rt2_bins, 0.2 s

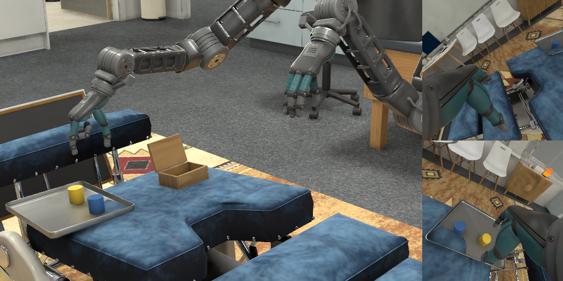R 640 -462 652, 3 12 -99, 94 -35 -2, 49, tips 15 3 125, 15 90 125, 6 43 74, -10 40 66. L 457 48 808, 0 0 -100, -100 0 0, 96, tips 15 12 123, 21 -106 124, 4 -106 125, -13 -107 122. Base. Camera 1722 808 1270, -73 -59 -35, -62 78 -2

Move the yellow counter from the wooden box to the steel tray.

0 119 136 138 128 128 128 125 128 128 128 128 128 128 128 128 128 128 128 128 128 128 128 128 128 128 0 128 128 128 128 128 128 128 128 128 128 128 128 128 128 128
